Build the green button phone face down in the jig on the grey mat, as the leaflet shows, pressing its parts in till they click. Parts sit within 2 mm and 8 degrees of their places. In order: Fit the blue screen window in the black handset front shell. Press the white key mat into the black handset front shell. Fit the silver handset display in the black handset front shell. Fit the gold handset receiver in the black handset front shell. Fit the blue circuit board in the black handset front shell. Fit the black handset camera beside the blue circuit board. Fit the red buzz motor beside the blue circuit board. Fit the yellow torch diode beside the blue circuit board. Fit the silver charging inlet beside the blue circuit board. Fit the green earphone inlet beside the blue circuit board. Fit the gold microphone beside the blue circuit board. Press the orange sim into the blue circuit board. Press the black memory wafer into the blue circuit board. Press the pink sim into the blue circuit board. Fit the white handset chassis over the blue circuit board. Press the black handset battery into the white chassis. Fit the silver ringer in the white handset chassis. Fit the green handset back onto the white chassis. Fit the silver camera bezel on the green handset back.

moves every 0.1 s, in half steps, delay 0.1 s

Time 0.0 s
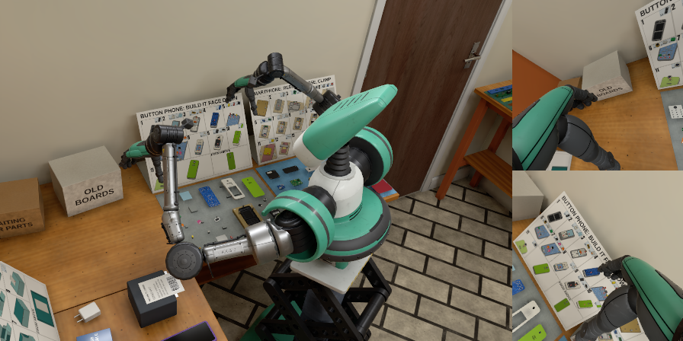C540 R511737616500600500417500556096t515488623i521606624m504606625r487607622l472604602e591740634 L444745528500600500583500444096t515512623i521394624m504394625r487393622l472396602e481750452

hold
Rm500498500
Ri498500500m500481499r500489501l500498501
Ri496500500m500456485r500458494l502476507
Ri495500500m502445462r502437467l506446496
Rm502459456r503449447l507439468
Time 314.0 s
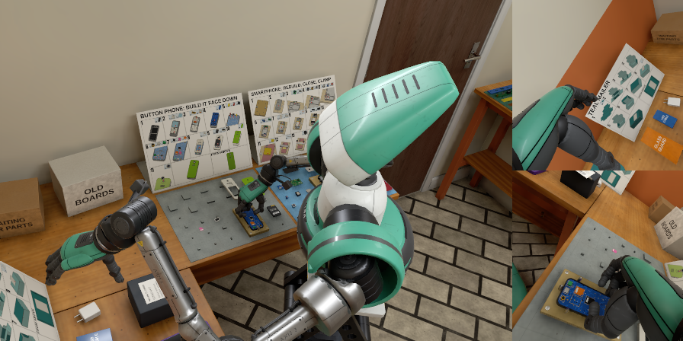C540 R526810554503599487410497457015t518526606i517568608m506544575r490540566l479539560e621731558 L442700399500600500600500492096t515512623i521394624m504394625r487393622l472396602e514711361

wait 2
R500504500t500503500i500497500
R500508498502498500500t500508500i501492500
R500512498t500505500i500498500m500500499
R500512500t500506497i501494497m500500498r500500498l500500498
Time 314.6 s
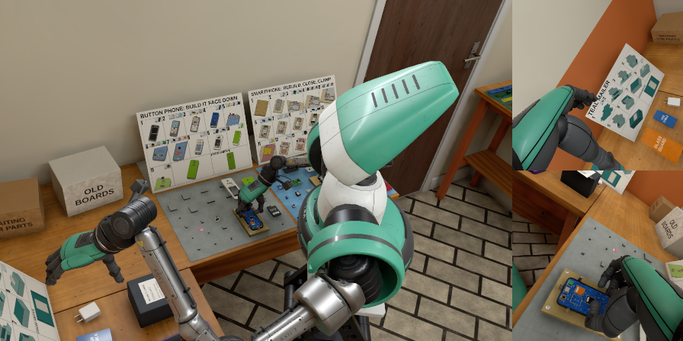C540 R526811554503599488410498457008t517531607i518563608m506544575r490540566l479539560e620731558 L442700399500600500600500492096t515512623i521394624m504394625r487393622l472396602e514711361

R500512500t500499500i500496500m500499500r500500501l501500500
R500510500t500500501r500500501
R500508500t500500501i500497501m500500501r500500501l500500501
R500506500t500503500i500498500
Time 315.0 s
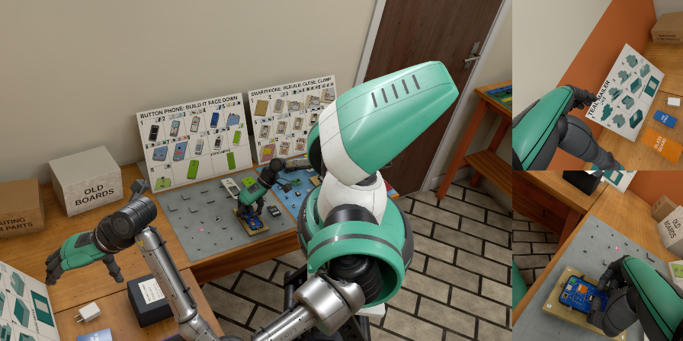C540 R526813554503599488410498457004t518532606i518559608m507543574r490540566l479539560e620732558 L442700399500600500600500492096t515512623i521394624m504394625r487393622l472396602e514711361

Ri500499500
Rt500506497i501494497m500500498r500500498l500500499
Rt501510495i502489494m500500497r500500497l501500497
R502500502t501511494i502489493m500500497r500500497
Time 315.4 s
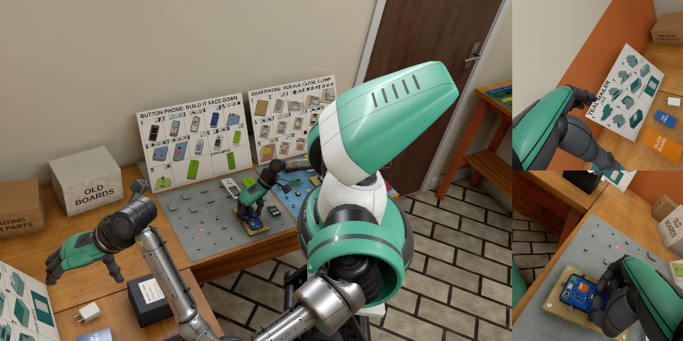C540 R526814554503599488410498457000t518537605i519555606m507544573r490540565l478539559e619733558 L442700399500600500600500492096t515512623i521394624m504394625r487393622l472396602e514711361

R500500502t501506498i501495498m500500497r500500497l501501497
Rt500497503i499506504m500500502r500500502l500500502
R498500498r500500502l500500502
Rl500499502
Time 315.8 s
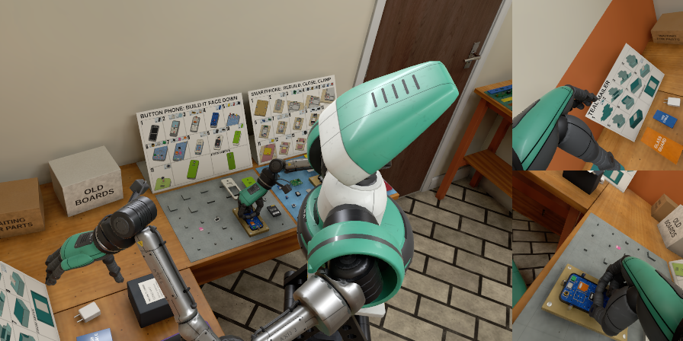C540 R526814554503599488410498457000t518539605i519554607m507543572r490540564l479539558e619733558 L442700399500600500600500492096t515512623i521394624m504394625r487393622l472396602e514711361

Rm499500502r500500502l500500501
R502500498t500498501r500500501l500500501
R502500500m500500501
hold
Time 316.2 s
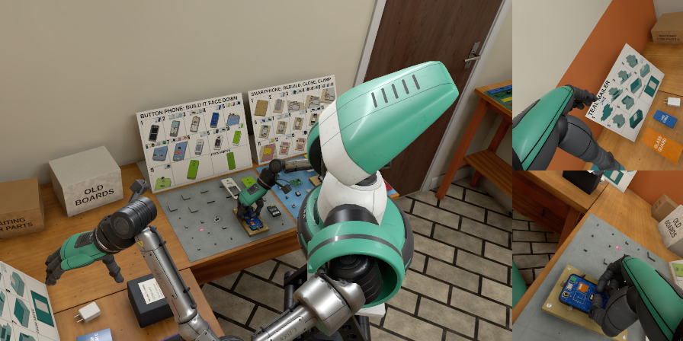C540 R526814554503599488410498457000t518538606i519557608m506543574r490540566l479539559e620733558 L441700399500600500600500492096t515512623i521394624m504394625r487393622l472396602e514711361

R500502502
R500504500
R500504500t499498502
R500506500
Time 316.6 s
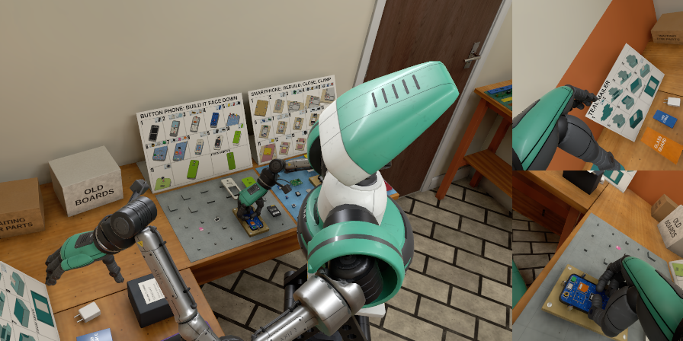C540 R526814554503599488410498457000t518537606i519557608m507543574r490540566l479539559e619733558 L442700399500600500600500492096t515512623i521394624m504394625r487393622l472396602e514711361

hold
hold
R502500500
R502492500t499494502i499504500
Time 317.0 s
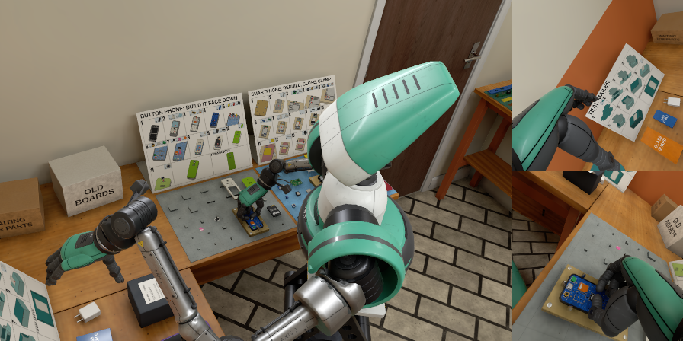C540 R526814554503599488410498457000t518537606i519557608m507543574r490540566l479539559e619733558 L442700399500600500600500492096t515512623i521394624m504394625r487393622l472396602e514711361

R500488500t499487501i498509499
R498484500t499487500i498510499
R500482500t500494500i499507500
R500482500t501500499
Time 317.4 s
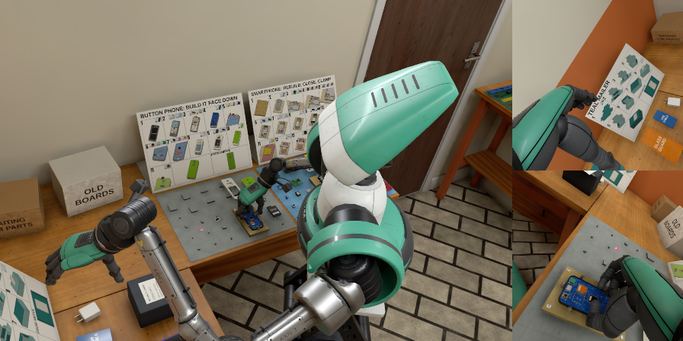C540 R526812554503599488410498457013t517526607i518565607m507543574r490540566l479539559e620732558 L441700399500600500600500492096t515512623i521394624m504394625r487393622l472396602e514711361

R500488500t501502499
hold
hold
hold
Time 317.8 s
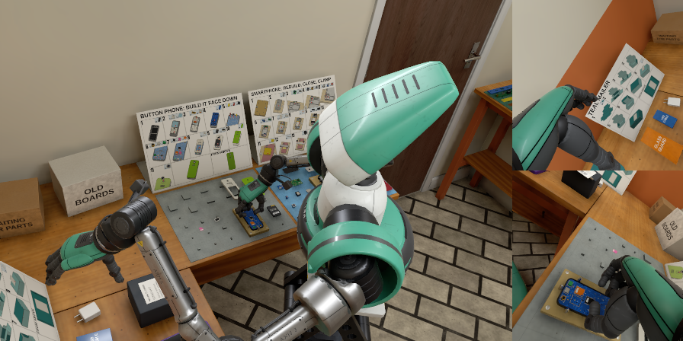C540 R526810554503599488410498457014t518526606i517568608m507543574r490540566l479539559e621731558 L441700399500600500600500492096t515512623i521394624m504394625r487393622l472396602e514711361

R500474500500506500500
R502452500500514500500e525490486
R504454498500526500500e531502464
R504474498500532498500e530520446
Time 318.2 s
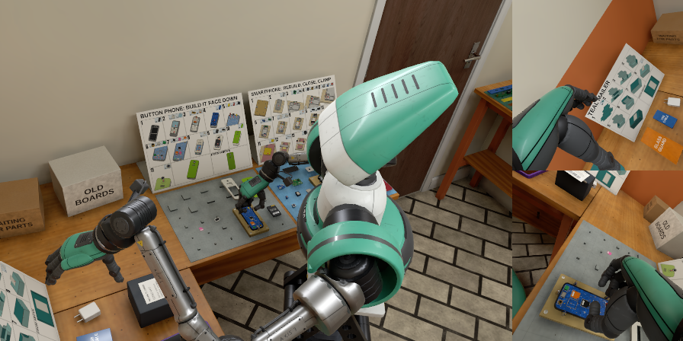C540 R527803554502599488406498465014t518526606i517568608m507543574r490540566l479539559e625730555 L441701399500600500600500492096t515512623i521394624m504394625r487393622l472396602e514711361

R504488498498536498500e525532434
R504498498498536498500e517536429
R504500498500530498500e513532437
R502500498500520498500
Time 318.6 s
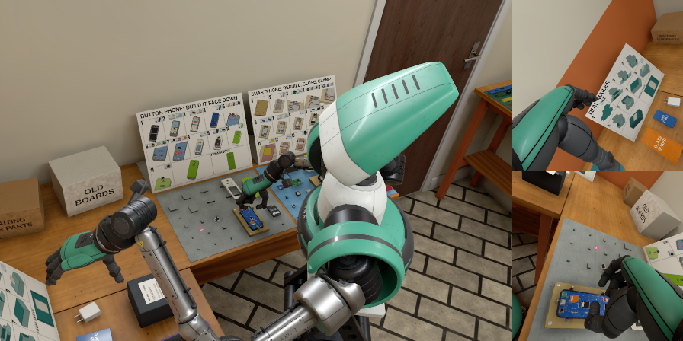C540 R527801554500599487401499489014t518526606i517568608m507543574r490540566l479539559e629736542 L442700399500600500600500492096t515512623i521394624m504394625r487393622l472396602e514711361

R502500500500510500500e502512474
R500500500500504500500
hold
hold
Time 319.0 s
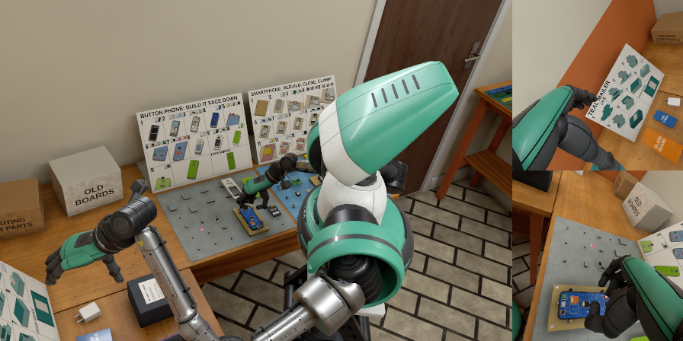C540 R528802554500599487400499494014t518526606i517568608m507543574r490540566l479539559e629738538 L442700399500600500600500492096t515512623i521394624m504394625r487393622l472396602e514711361

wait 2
Rt503502501i500503502m500500501
Rt524514503i499521508m499499515r500500505l500500501
Rt543532496i502548506m497529545r498509535l499500516
Rt544549482i508565490m497582544r494551554l493522540
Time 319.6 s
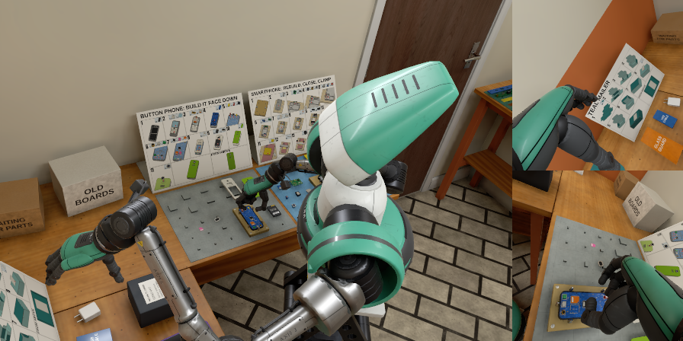C540 R528802554500599487400499494013t532533609i516581614m506542584r490539569l478539560e629738538 L442700399500600500600500492096t515512623i521394624m504394625r487393622l472396602e514711361

Rt523557470i507549484m499602514r492596531l482565536
Rt497550468i508523487m501577486r494589501l482580509
Ri504508493r498556477l485560487
Rt492511491i501500501m500507494r500519485l496520489
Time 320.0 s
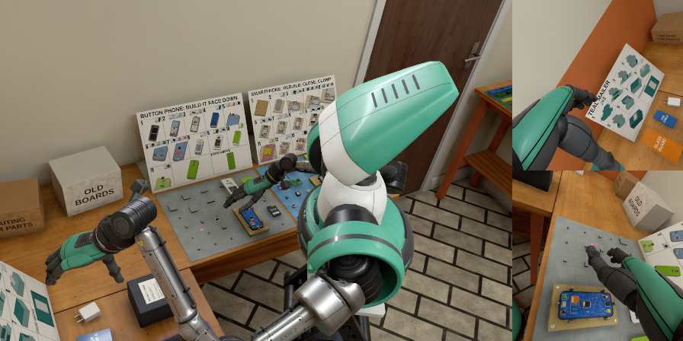C540 R528802554500599487400499494027t562601575i526639601m504647609r482637605l460615592e629738538 L442700399500600500600500492096t515512623i521394624m504394625r487393622l472396602e514711361

Rt497494505i494479517m499478513r501498502l498504496
Rt495478513i491446528m499430515r503451520l502481511
Rt484464514i492420521m501404481r506409501l511441508
Rt471455503i497435508m503424454r507411462l518424481
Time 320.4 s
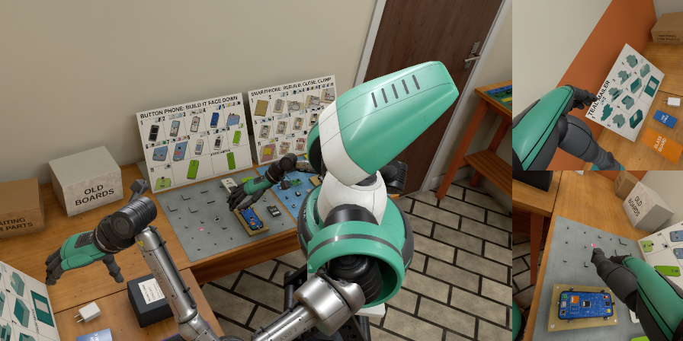C540 R528802554500599487400499494000t551583586i516590628m504578621r486591620l462595602e629738538 L442700399500600500600500492096t515512623i521394624m504394625r487393622l472396602e514711361

Rt471462494i501462498m502466455r505449451l515443460
Rt481477494i501488498l510479465
Rt492491496i500498499m500499493r500498490
Rt496497500i500498500r500500494l501500495
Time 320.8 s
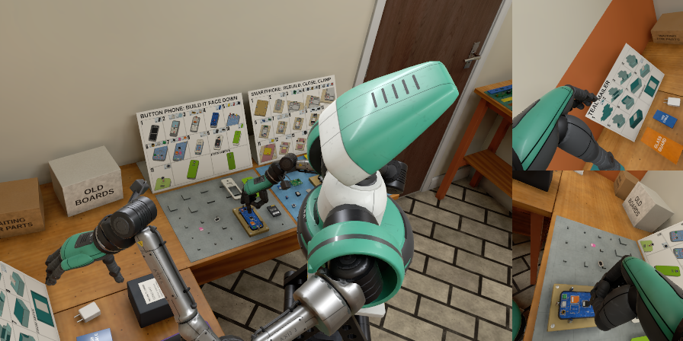C540 R528802554500599487400499494000t524547581i517553626m506544576r490540571l478538564e629738538 L442700399500600500600500492096t515512623i521394624m504394625r487393622l472396602e514711361

Rt497498499i500496499r500500495l500500496e503488516
Rt498498499i500496499e507468543
Re505450563
Re501444568
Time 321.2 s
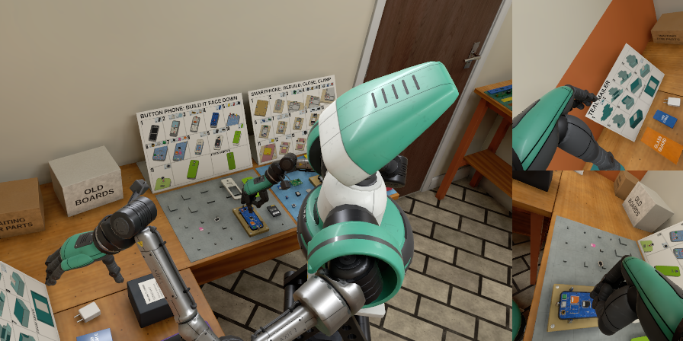C540 R528802554500599487400500494000t522545580i517549625m506544575r490540566l478538560e630732545 L442701399500600500600500492096t515512623i521394624m504394625r487393622l472396602e514711361

Re497440568
Re489440567
R500498500e486444559
Re489466535
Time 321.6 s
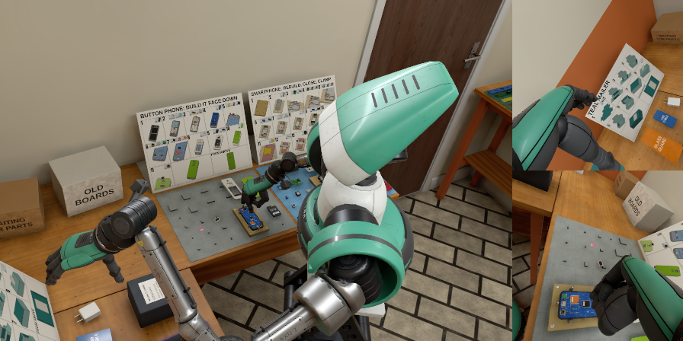C540 R528802554500599487400500494000t522544580i517548625m506544575r490540566l478538560e628720559 L442700399500600500600500492096t515512623i521394624m504394625r487393622l472396602e514711361

hold
hold
hold
hold
Ri500501500
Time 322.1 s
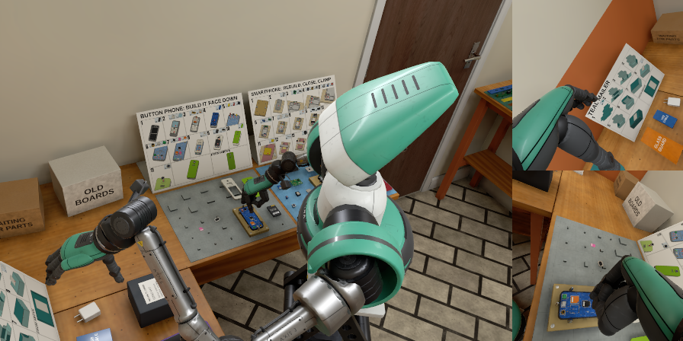C540 R528802554500599486400499494000t522544580i517548625m506544575r490540566l478538560e628719560 L442700399500600500600500492096t515512623i521394624m504394625r487393622l472396602e514711361

Rt499500509i499510502
Rt497491530i497530505
Rt495467543i498542503
Rt495449533i499546496l501500500
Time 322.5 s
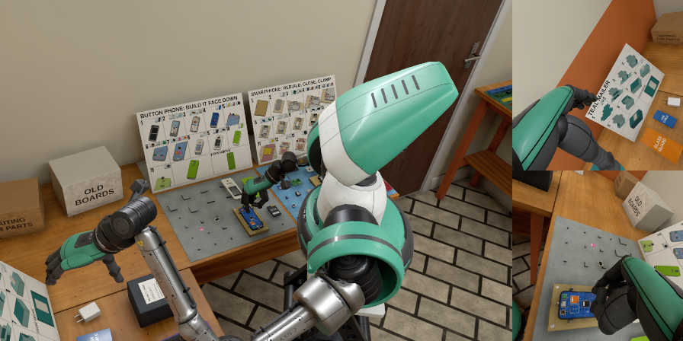C540 R528802554500599486400499494008t519536610i515575629m506544575r490540566l478538560e628719560 L442700399500600500600500492096t515512623i521394624m504394625r487393622l472396602e514711361

Rt497455515
Rt498472500
Rt499489498
Rt500495499
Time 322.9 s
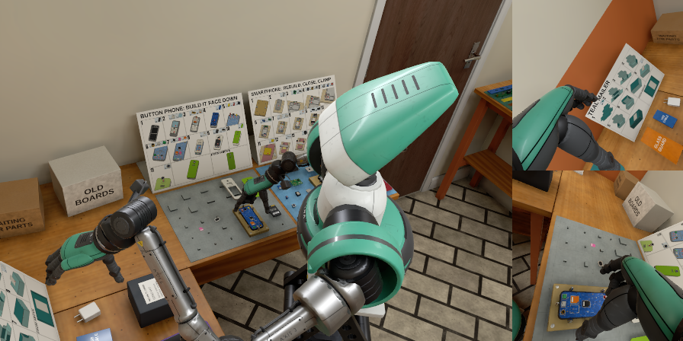C540 R528802554500599486400499494070t515490624i515605623m506544575r490540566l478538560e628719560 L442700399500600500600500492096t515512623i521394624m504394625r487393622l472396602e514711361

hold
hold
hold
R486476495e503516486
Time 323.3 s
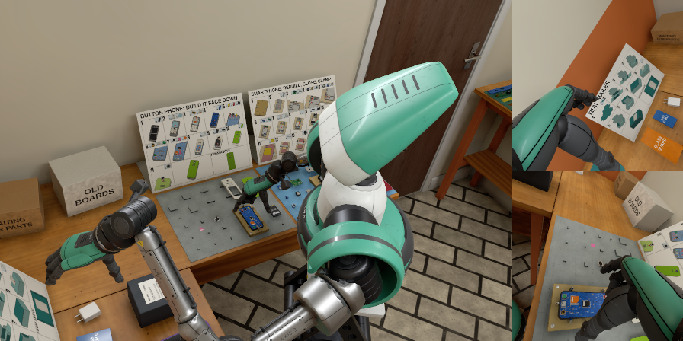C540 R528802554500599486400499494072t515487623i515605623m506544575r490540566l478538560e628719560 L442700399500600500600500492096t515512623i521394624m504394625r487393622l472396602e514711361

R471456492t500506502i500491502e502538472
R457460489t500511502i500485502e488554473
R451482486t499514501i500483495e473560482
R449496484t499510499i500487490e463562483
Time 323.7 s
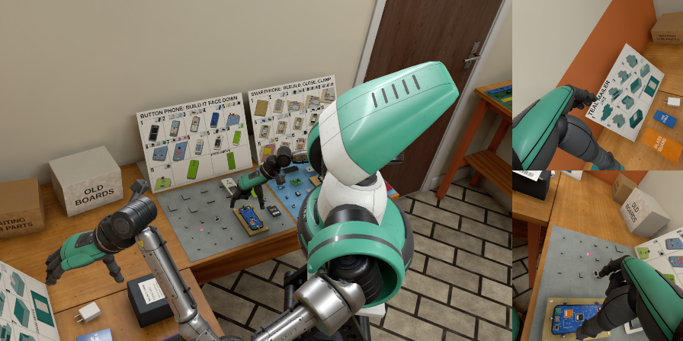C540 R521795552500599487400499494058t515496625i515594625m506544575r490540566l478538560e627725556 L442700399500600500600500492096t515512623i521394624m504394625r487393622l472396602e514711361

R451498486t500508496i501488484e463556483
R469498492t500508491i501489488e475534490
R488498497t501512483i502489493
Rt501510486i502490498
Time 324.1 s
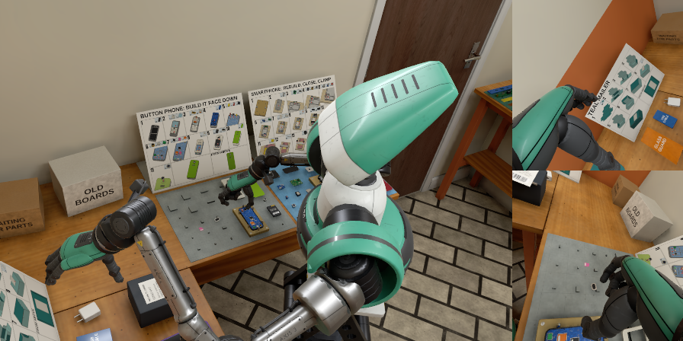C540 R513795550501599486400500494033t516511616i516575608m506544575r490540566l478538560e620736554 L441701399500600500600500492096t515512623i521394624m504394625r487393622l472396602e514711361

Rt501510491i501490500
Rt501510497i500495500
Rt501511499i500495500
Rt501509499i501496499
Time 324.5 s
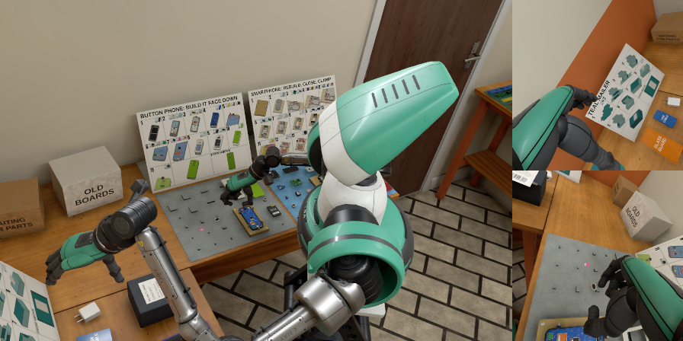C540 R513795550500599487400499494016t517524607i517566608m506543574r490540566l478538560e620736554 L442700399500600500600500492096t515512623i521394624m504394625r487393622l472396602e514711361

R498500498t501506500
R496498494500498502500t500498499i501497499l500501500
R491494485498494504500t500496500i499500500
R486492477493490508500t500501500i500500501
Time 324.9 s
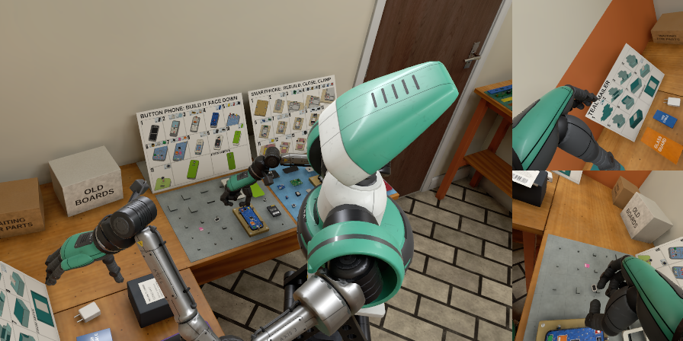C540 R512794548499599486400498492011t517527606i518563607m506543574r490540566l478539560e620736554 L442700399500600500600500492096t515512623i521394624m504394625r487393622l472396602e514711361

R478488468491486511500
R473484462489484513500t500505500
R469478456487480515500t500504498i500495498m500500499r500501499l501500499
R466474449485478519500t500499500i500500499l501500500e479504514
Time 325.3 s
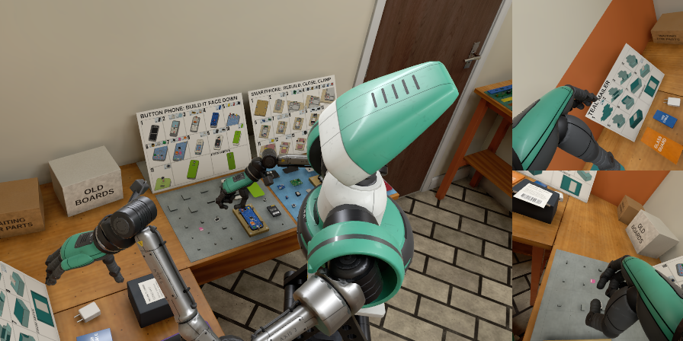C540 R507791540493597478402489481007t518531606i518562608m506543574r490540566l479539559e617738555 L442700399500600500600500492096t515512623i521394624m504394625r487393622l472396602e514711361

R462468445484478523500t500501500m501500500r499500500e479502516
R460462441482478527500t500500501i500502501m500500501r500500501e475502516
R458456439482478529500e473504518
R456452441480480531500e471504518
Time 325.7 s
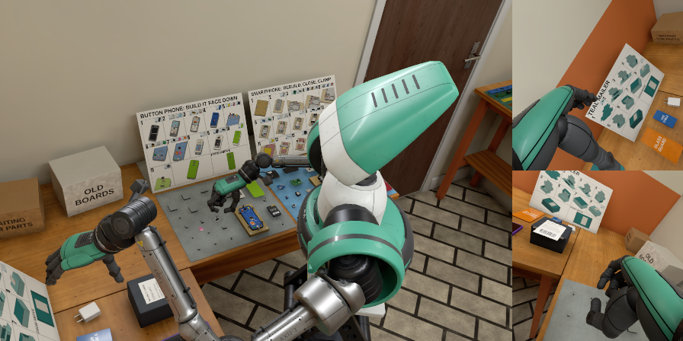C540 R498783528481592465410469468007t518532607i518563608m506543574r490540566l479539560e611738559 L442700399500600500600500492096t515512623i521394624m504394625r487393622l472396602e514711361

R456448445480482533500e468504520
R455444451480486533500e466500520
R455444455480490533500e464500519
R455444463482494533500e462498519
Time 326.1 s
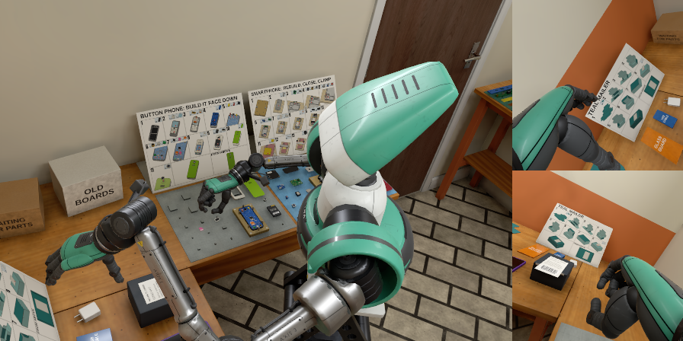C540 R489772516466580450424445465007t517532607i518563608m506543574r490540566l479539560e604738563 L441700399500600500600500492096t515512623i521394624m504394625r487393622l472396602e514711361

R454448471484498529500e462498519
R451450480484504525500e462496519
R451458490486508521500e462494521
R452468500491512517500e462490521
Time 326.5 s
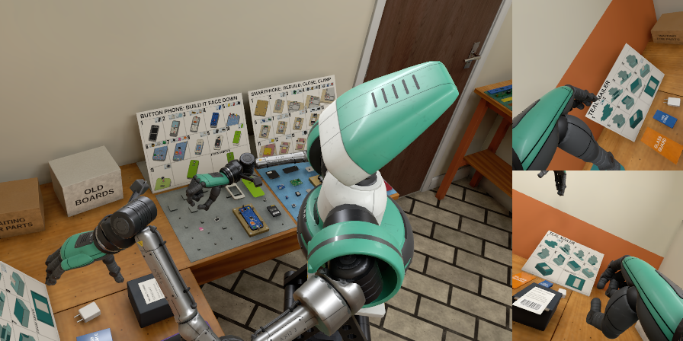C540 R478761512452566443435429473007t517532607i518563608m506543574r490540566l479539560e596736568 L442700399500600500600500492096t515512623i521394624m504394625r487393622l472396602e514711361

R453480507495516512500e462488519
R453490515500518506500e464484519
R456502521502518500500e464482519
R460516525506518494500e466478522
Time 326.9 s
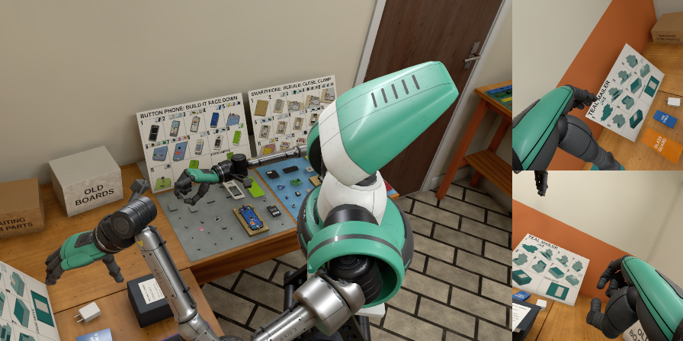C540 R468759514442563448436426481007t518532607i518563608m506543574r490540566l479539560e588733573 L442700399500600500600500492096t515512623i521394624m504394625r487393622l472396602e514711361

R466528530511518487500e468476520
R473536534513518483500e472476520
R481542537516514479500e475474518
R491550535518510475500
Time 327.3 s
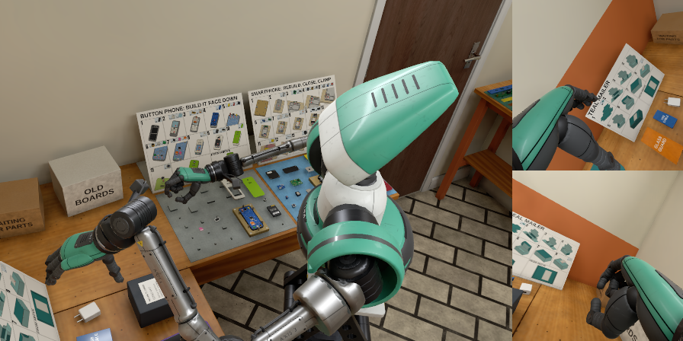C540 R462767521445573461426435483007t518532607i518563608m506543574r490540566l479539560e582728576 L441701399500600500600500492096t515512623i521394624m504394625r487393622l472396602e514711361

R499550536520508471500e477470516
R509552535520504469500e481472515
R518552531518500469500e483470515
R524550532516498469500e485472513
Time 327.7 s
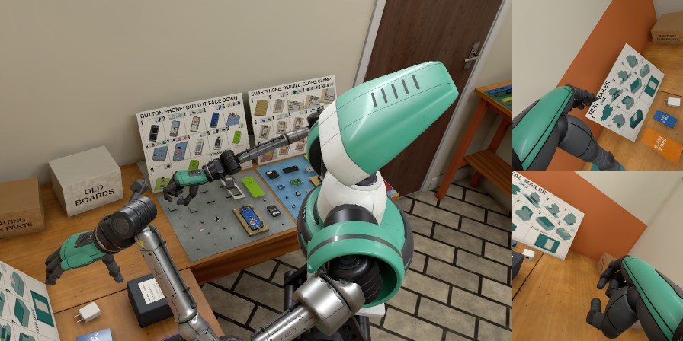C540 R464779529460588473414455478007t518532607i518563608m506543574r490540566l479539560e578722580 L441701399500600500600500492096t515512623i521394624m504394625r487393622l472396602e514711361

R528544530516496469500e487472511
R532538526514492471500e489472511
R534530525510490473500e491472511
R535526521508490475500
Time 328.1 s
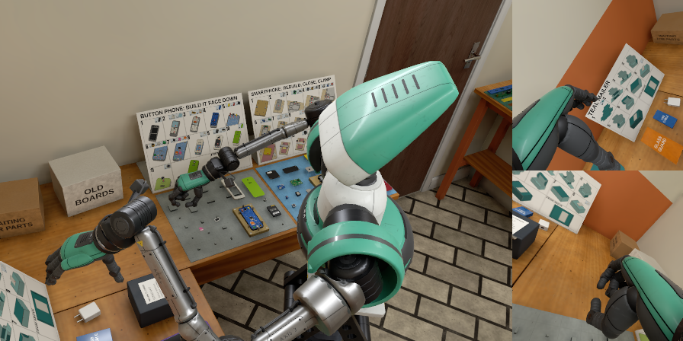C540 R471787535481596481408476470007t518532607i518563608m506543574r490540566l479539560e575717582 L441701399500600500600500492096t515512623i521394624m504394625r487393622l472396602e514711361

R535520519506490476500
R533516516503490480500
R531512512501492482500
R525506510501492486500e496480506
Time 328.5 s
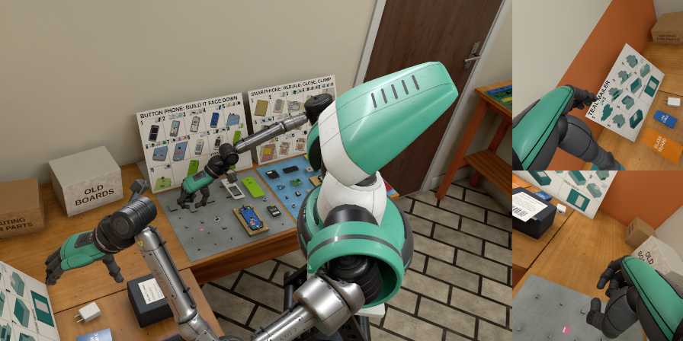C540 R479791538496599483407490463007t518532607i518563608m506543574r490540566l479539560e575713583 L441700399500600500600500492096t515512623i521394624m504394625r487393622l472396602e514711361

R522504508501492488500
R518502507501494490500
R516502503499496492500
R510500503498496494500
